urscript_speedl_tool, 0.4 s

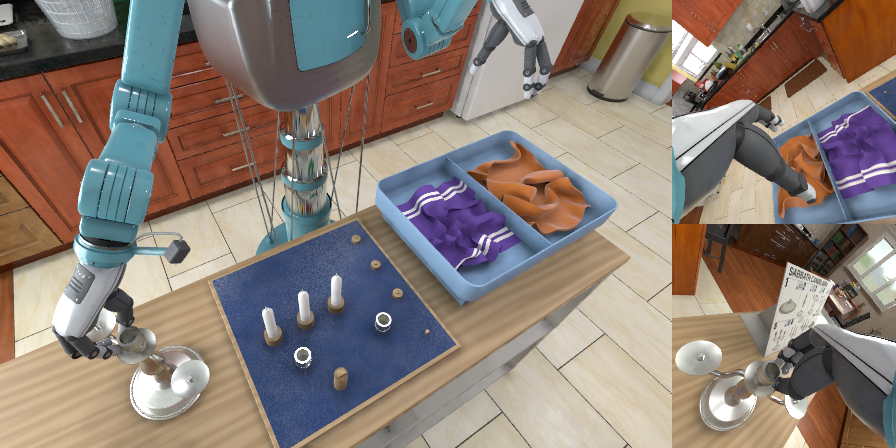R -301 506 222, 0 100 0, -58 0 -81, 11, tips 11 34 123, 23 60 125, 6 60 124. L 316 341 659, 0 100 0, -70 0 72, 96, tips 15 12 123, 21 -106 124, 4 -106 125. Base. Camera 713, 1 75 66, 100 -2 0

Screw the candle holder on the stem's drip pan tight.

speedl(in_tool([-0.007, 0.002, 0.000, 0.00, 0.00, -0.33]), a=5) # right
rq_move(208) # right
set_thumb([0.007, -0.004, 0.003]) # right
set_index([0.000, 0.000, 0.000]) # right
set_middle([0.000, 0.000, 0.000]) # right
speedl(in_tool([0.000, 0.000, 0.000, 0.00, 0.00, 0.00]), a=5) # left
rq_move(0) # left
set_thumb([0.000, 0.000, 0.000]) # left
set_index([0.000, 0.000, 0.000]) # left
set_middle([0.000, 0.000, 0.000]) # left
set_base([0.000, 0.000, 0.000])
